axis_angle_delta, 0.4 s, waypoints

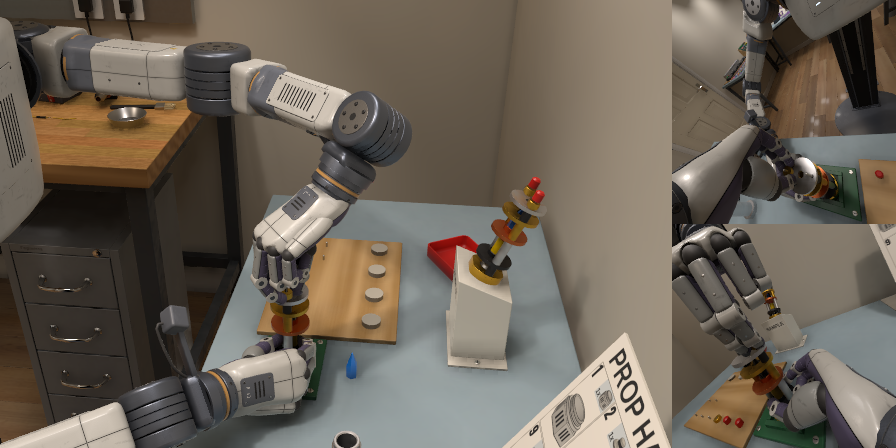R 539 -107 864, 5 93 -36, 99 -1 12, 7, tips 22 31 124, 17 63 125, 6 43 72, -10 40 64, -21 39 58. L 539 -118 964, -1 -2 -100, 82 57 -2, 8, tips 15 -34 125, 24 -57 126, 6 -58 126, -9 -41 66, -21 -39 59. Base. Camera 677 -841 1475, -9 86 -50, 99 11 1

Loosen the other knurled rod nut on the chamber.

right position: 0.0 0.1 -1.3; rotation: -0.71 0.69 0.14 1.4; gripper: 0.8; thumb: -0.7 -0.1 0.0; index: -0.2 0.0 0.0; middle: 0.0 0.0 0.0; ring: 0.0 0.0 0.0; little: 0.0 0.0 -0.1
left position: 0.2 0.1 -0.2; rotation: 0.02 -0.01 1.00 15.4; gripper: 0.0; thumb: 0.0 -1.3 -0.4; index: -0.1 0.4 -0.1; middle: -0.1 0.6 -0.3; ring: -0.1 0.0 -0.2; little: 0.0 0.0 -0.2
base: 0.0 0.0 0.0
